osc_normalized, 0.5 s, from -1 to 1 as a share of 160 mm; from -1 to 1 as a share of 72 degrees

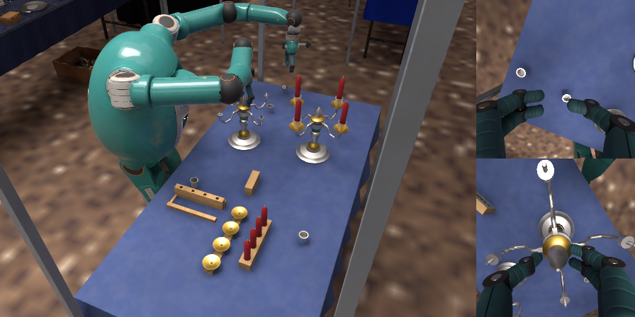R 365 95 973, 2 1 -100, -60 80 0, 40, tips 0 -29 145, 12 28 147, -12 28 146. L 545 389 966, 0 0 -100, 12 -99 0, 30, tips 0 24 129, 12 -23 130, -12 -23 130. Base. Camera 516 -1295 1883, -10 75 -66, 99 12 -2

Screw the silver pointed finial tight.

[0.001, 0.013, -0.001, -0.015, -0.011, 0.810, 0.37, 0.000, 0.000, 0.000, 0.000, 0.000, 0.000, 0.000, 0.000, 0.000, 0.000, 0.000, 0.000, 0.000, 0.000, 0.000, 0.52, 0.000, 0.000, 0.000, 0.000, 0.000, 0.000, 0.000, 0.000, 0.000, 0.000, 0.000, 0.000]
